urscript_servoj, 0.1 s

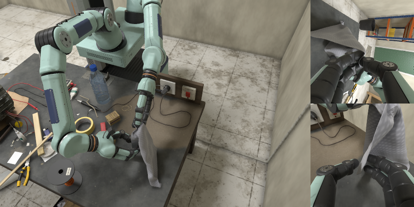R joints 75 47 13 70 9 85 -66, 462 -672 482, 56 58 -59, 72 -70 0, 13, tips 0 -19 176, 15 18 178, -15 14 178. L joints -55 86 3 45 51 19 103, 478 -637 607, 13 -87 -47, 17 -45 88, 0, tips 0 0 174, 15 -6 178, -15 -7 179. Torso joints 136. Camera 776 -1068 1305, -30 59 -75, 91 41 -4
servoj([1.3060, 0.8289, 0.2210, 1.2302, 0.1504, 1.4834, -1.1508]) # right
rq_move(233) # right
set_thumb([0.000, -0.019, 0.176]) # right
set_index([0.015, 0.018, 0.178]) # right
set_middle([-0.015, 0.014, 0.178]) # right
servoj([-0.9684, 1.5075, 0.0484, 0.7851, 0.8890, 0.3298, 1.7928]) # left
rq_move(255) # left
set_thumb([0.000, 0.000, 0.174]) # left
set_index([0.015, -0.006, 0.178]) # left
set_middle([-0.015, -0.007, 0.179]) # left
set_torso([0.136])

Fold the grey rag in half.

rq_move(245) # right
set_thumb([0.000, -0.015, 0.176]) # right
set_index([0.015, 0.014, 0.178]) # right
set_middle([-0.015, 0.009, 0.178]) # right
servoj([-0.9677, 1.5074, 0.0497, 0.7852, 0.8889, 0.3299, 1.7910]) # left
set_thumb([0.000, -0.025, 0.158]) # left
set_index([0.015, 0.017, 0.166]) # left
set_middle([-0.015, 0.019, 0.165]) # left
